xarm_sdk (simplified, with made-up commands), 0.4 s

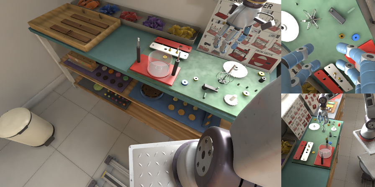R 720 -198 209, 0 1 -100, -38 93 1, 41, tips 18 -34 147, 18 23 147, -18 23 147, -18 -24 147. Head -5 56. Camera 301 184 534, 55 -5 -83, -9 -100 0
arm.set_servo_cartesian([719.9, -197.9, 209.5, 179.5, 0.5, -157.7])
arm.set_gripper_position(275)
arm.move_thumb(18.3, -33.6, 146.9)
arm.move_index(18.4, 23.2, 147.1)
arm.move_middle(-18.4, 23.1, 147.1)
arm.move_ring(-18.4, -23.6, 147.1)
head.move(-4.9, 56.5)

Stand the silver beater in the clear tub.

arm.set_servo_cartesian([700.9, -263.3, 175.9, 179.8, -0.2, -155.7])
arm.set_gripper_position(176)
arm.move_thumb(18.3, -23.5, 145.4)
arm.move_index(18.4, 14.8, 145.1)
arm.move_middle(-18.4, 14.8, 145.1)
arm.move_ring(-18.4, -14.7, 145.1)
